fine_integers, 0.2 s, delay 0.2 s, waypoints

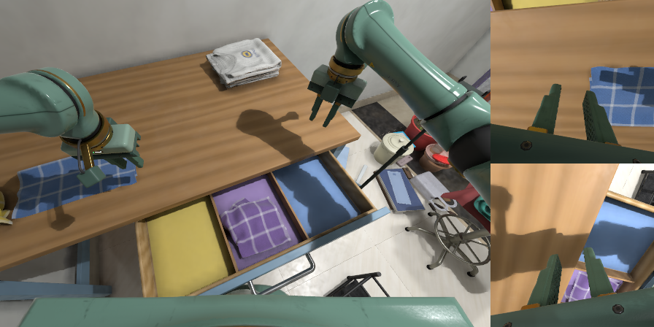R 562 -202 894, -9 9 -99, -60 -80 -2, 28. L 422 265 892, 18 2 -98, -9 100 0, 28. Base. Head 0 57. Camera 171 0 1276, 54 0 -84, 0 -100 0
56154,-20156,89398,-29240,9745,1709,2843,42218,26468,89203,-1289,29596,109,2814,0,0,0,-16,9964

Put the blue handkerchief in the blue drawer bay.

59112,-23035,89034,-30169,7723,943,2843,43613,28843,88719,-4834,29177,419,2814,1,-4,0,-99,10016
